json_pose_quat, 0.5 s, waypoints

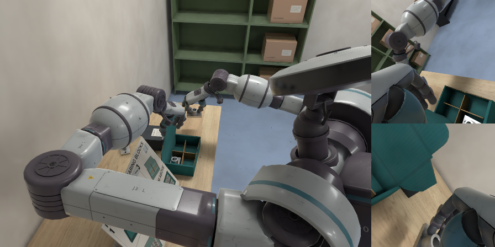R 750 -439 137, 22 -26 -94, 78 62 2, 24, tips 21 34 153, 30 77 154, 6 79 155. L 637 -122 273, 26 -3 -97, 11 99 0, 55, tips 22 -20 153, 30 -96 154, 6 -95 154. Base. Camera 8 563 1018, 49 -62 -61, -79 -62 -1
{"right": {"position": [0.750, -0.439, 0.137], "rotation": [0.159, 0.431, 0.886, -0.069], "gripper": 0.024, "thumb": [0.021, 0.034, 0.153], "index": [0.030, 0.077, 0.154], "middle": [0.006, 0.079, 0.155]}, "left": {"position": [0.637, -0.122, 0.273], "rotation": [0.130, 0.055, 0.990, -0.007], "gripper": 0.055, "thumb": [0.022, -0.020, 0.153], "index": [0.030, -0.096, 0.154], "middle": [0.006, -0.095, 0.154]}, "base": [0.000, 0.000, 0.000]}

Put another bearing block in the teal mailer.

{"right": {"position": [0.714, -0.402, 0.167], "rotation": [0.168, 0.262, 0.949, -0.042], "gripper": 0.009, "thumb": [0.022, 0.050, 0.149], "index": [0.030, 0.067, 0.151], "middle": [0.006, 0.073, 0.152]}, "left": {"position": [0.694, -0.073, 0.316], "rotation": [0.116, 0.198, 0.973, -0.026], "index": [0.030, -0.095, 0.154]}}
